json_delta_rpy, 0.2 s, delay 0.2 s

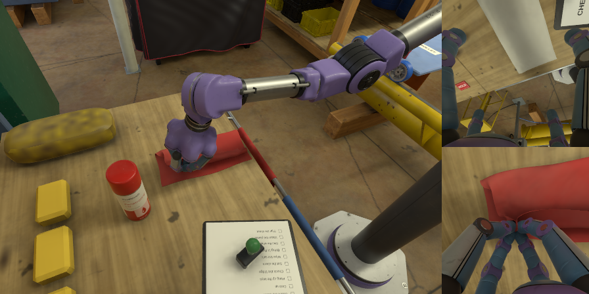R 819 -382 37, 21 -17 -96, -52 82 -26, 1, tips 0 -12 178, 12 2 179, 0 8 180, -9 -2 180. L 756 277 177, -2 13 -99, 24 -96 -13, 195, tips 0 110 179, 110 0 179, 0 -110 179, -110 0 179. Camera 940 45 616, -33 -57 -75, -89 46 4

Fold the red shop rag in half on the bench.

{"right": {"position": {"x": 3.5, "y": 4.8, "z": -1.0}, "rotation": {"roll": -6.1, "pitch": 0.7, "yaw": 0.8}, "thumb": {"thumb_x": 0.0, "thumb_y": 1.8, "thumb_z": -1.4}, "index": {"index_x": -2.4, "index_y": 0.0, "index_z": -1.9}, "middle": {"middle_x": 0.0, "middle_y": -1.9, "middle_z": -1.9}, "ring": {"ring_x": 1.8, "ring_y": 0.0, "ring_z": -2.4}}}
